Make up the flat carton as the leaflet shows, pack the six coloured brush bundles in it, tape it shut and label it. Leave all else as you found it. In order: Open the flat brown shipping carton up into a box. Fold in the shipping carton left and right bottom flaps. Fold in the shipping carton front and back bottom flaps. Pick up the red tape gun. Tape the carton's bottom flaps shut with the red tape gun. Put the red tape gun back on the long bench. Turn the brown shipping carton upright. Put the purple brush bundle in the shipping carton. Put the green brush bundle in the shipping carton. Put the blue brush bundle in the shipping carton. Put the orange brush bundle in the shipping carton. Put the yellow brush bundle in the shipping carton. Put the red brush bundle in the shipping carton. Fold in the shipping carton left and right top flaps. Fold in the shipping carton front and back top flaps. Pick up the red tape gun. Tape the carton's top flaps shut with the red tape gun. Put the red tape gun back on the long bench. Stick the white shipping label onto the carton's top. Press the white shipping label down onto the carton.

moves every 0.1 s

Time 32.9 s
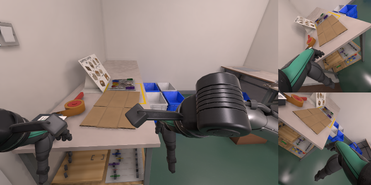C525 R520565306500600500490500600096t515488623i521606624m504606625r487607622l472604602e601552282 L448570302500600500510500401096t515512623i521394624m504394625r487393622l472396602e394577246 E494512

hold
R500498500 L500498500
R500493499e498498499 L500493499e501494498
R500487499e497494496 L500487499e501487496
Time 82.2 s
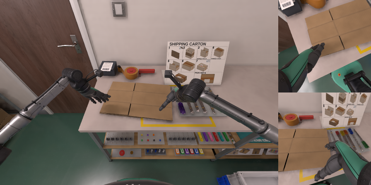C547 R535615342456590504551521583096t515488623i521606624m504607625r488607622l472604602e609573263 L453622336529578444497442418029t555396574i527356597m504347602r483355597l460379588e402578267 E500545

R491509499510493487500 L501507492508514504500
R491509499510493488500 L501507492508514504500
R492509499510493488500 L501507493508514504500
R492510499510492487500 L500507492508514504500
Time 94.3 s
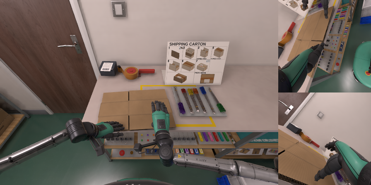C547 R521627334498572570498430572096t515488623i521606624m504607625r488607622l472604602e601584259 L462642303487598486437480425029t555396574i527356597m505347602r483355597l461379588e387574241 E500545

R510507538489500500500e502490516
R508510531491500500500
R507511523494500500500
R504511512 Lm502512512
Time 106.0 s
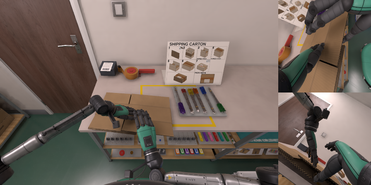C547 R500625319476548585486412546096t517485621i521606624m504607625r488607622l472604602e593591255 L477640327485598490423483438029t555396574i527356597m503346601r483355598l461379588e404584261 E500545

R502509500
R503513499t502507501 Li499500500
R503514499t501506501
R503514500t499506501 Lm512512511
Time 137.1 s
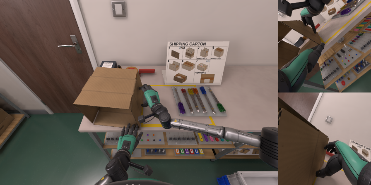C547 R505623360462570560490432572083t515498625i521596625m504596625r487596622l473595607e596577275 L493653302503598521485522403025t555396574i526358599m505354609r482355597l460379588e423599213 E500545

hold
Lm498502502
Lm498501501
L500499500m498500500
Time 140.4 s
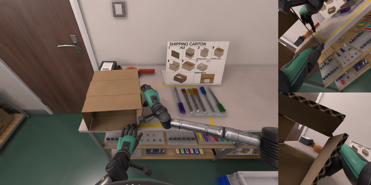C547 R505624360462570560490432573083t515498625i521596625m504596625r487596622l473595607e596577275 L493654302503598520486521403028t555396574i526359600m504346602r482355597l460380588e423599213 E500545

L499510499i501497496
Li501498497
L499505499i501498497r501501501
Li501499497m500503504
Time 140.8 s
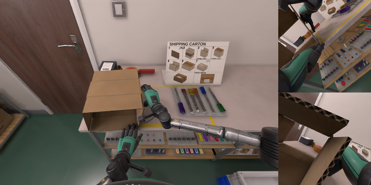C547 R505623360462570560490432573083t515498625i521596625m504596625r487596622l473595607e596577275 L493656302503597522486523404031t555396574i526356596m504344599r482354596l460380588e423599213 E500545

Li501499498m500504504r501502502
R498500500500499503500 Li501499497
R497500500500497507500 Li502499496m500504505r500502503
R496499500501495509500e500501498 Li502498495
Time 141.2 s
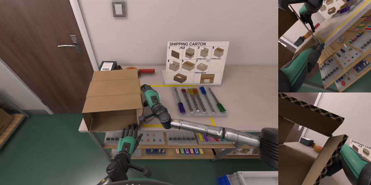C547 R505623360459569560491432572083t515498625i521596625m504596625r488596622l473595607e596577274 L493656302503597523485523404031t555396574i526355596m504344599r482354596l460380588e423599213 E500545

R495499500501494510500 Li502498494m500505506
R495498500501495510500 Li501499497m500506507
R495498500500495510500 Li501500499r500503504
R496496501501495510500 Li501501501m500508508
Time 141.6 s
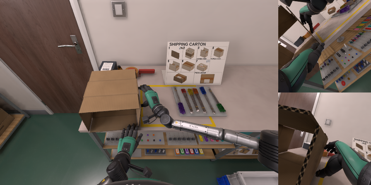C547 R502623360444560557497430571083t515498625i521596625m504596625r488596622l473595607e595578273 L492656302503597523486523404032t555396574i527354591m504344599r482354596l460379588e423599213 E500545

R496496501501495510500 Li501501502m500508509
R496495500502496507500 Lm500508509r501506506l500498497
R496492500505497503500 Li501501502
R496489500507498500500 Li501501502m500508509
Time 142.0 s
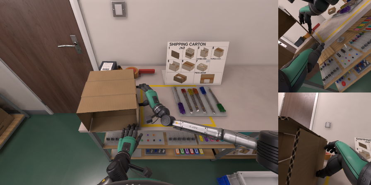C547 R500620360435552555499427568083t514497624i521596625m504596625r488596622l473595607e595579273 L492656302503597523486523404030t555396574i527355593m504345600r483355598l461379588e423599213 E500545

R496486500507498499500 Li501501502m500508509r500502501
R496485500506498499500i500500501 Li501501502
R496485499507498499500t502500500 Li501501502m500509509
R496485498507498498500 Li501501502m500509509
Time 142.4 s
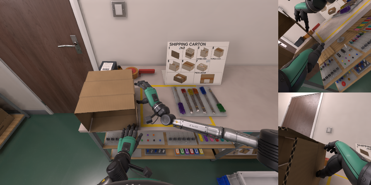C547 R499614360434548558496421561084t514497624i521596626m504596625r488596622l473595607e595578274 L493656302503597523486523404030t555396574i527356595m504345601r482356597l461380588e423599213 E500545

R495484497506498497500 Li501501502r500501501
R495486498506498497500t502501500i500500499 Li501500501
R495489499506498497500 Li501501502m500509510
R495494499504497496500 Lm500510510
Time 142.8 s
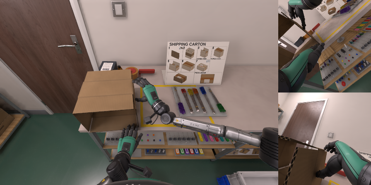C547 R497608359435545561491416553084t514497624i521596626m504596625r488596622l473595607e596577275 L492656302503597523486523404030t555396574i527356596m504345600r482355597l461380588e423599213 E500545

R495497500501496493500 Li501501501
R495499501500495491500e504490507 Lm500510511r500501502
R495499501500494490500 Lm500510511
R495498500500494490500t502501500 Lr500501502
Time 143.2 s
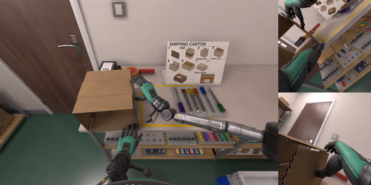C547 R495608358436552557477417551083t515497624i521596625m504596625r488596622l473595607e597573277 L493656302503597523486523404030t555396574i527356596m504345601r482355597l461379588e423599213 E500545

R495498500500494491500 Li501501501m500510510r500502503
R495499500499494491500 Lr500502502
R494499501499494491500t502501501
R496499500500496493500 Lm500511511r500501501
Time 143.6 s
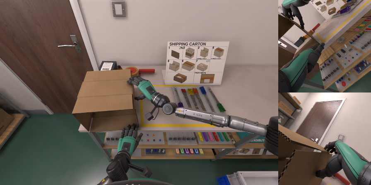C547 R493607358439561551462421549083t516497624i521596625m504596625r488596622l473595607e598570279 L492656302503597523486524404029t555396574i527357597m504346601r482356598l461379588e423599213 E500545

R498499500t501501501m499500500
hold
hold
R499502501
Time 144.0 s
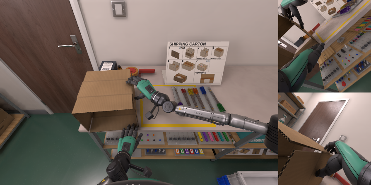C547 R492607358441562551459422548083t516497625i521596625m504596625r488596622l473595607e598569280 L493656302503597523486524404029t555396574i527357597m504346601r482355598l461379588e423599213 E500545

R499504501t500501500 Lm500512511
R500505501
R500506501m500499500
hold
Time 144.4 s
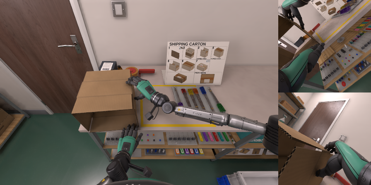C547 R492608358440562551459422547084t515498625i521597625m504598625r488596622l473595607e598570280 L492656303503597523486524404029t555396574i527357597m504346601r482356598l461379588e423599213 E500545

Rt500500499 Lm500512512
Rm500497501 Lm500513512
Ri500498501m500496501
Rt500499500 L500503498r499500500
Ri499497501m500495501 L500492498m500513513
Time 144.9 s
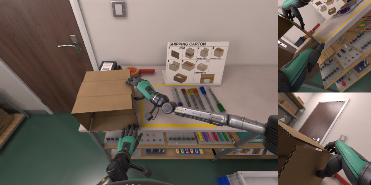C547 R492608358440562551459422547085t515498624i521598625m504599625r488596622l473595607e597570280 L493655303503597523486523404028t555396574i527357598m504347602r482356598l461379588e423599213 E500545

L499480497m500513513
Ri499496500m500494500 L497475492495500500500m500511510r500500499
L495476488494500500500i501499499m499500500
R501504501m500494500 L491481486495497500500i500499499m500490491
